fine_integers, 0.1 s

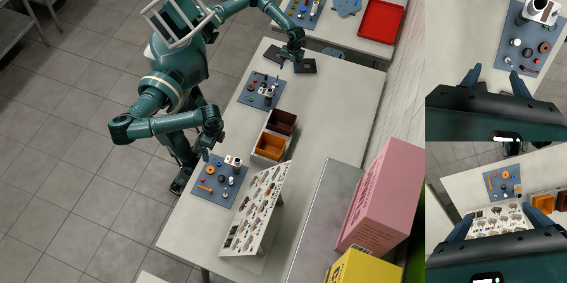R 339 -341 384, 0 0 -100, 0 100 0, 110. L 449 347 155, 2 -13 -99, -100 -3 -1, 63. Base. Camera 664 -1018 1679, -22 46 -86, 91 41 -2
33853,-34125,38382,12,31413,9,11000,44918,34707,15470,21899,-21347,1526,6253,0,0,0

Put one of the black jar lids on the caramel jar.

33830,-34124,38388,13,31412,1,11000,43895,36982,14774,23484,-19579,1964,6253,-4,2,0
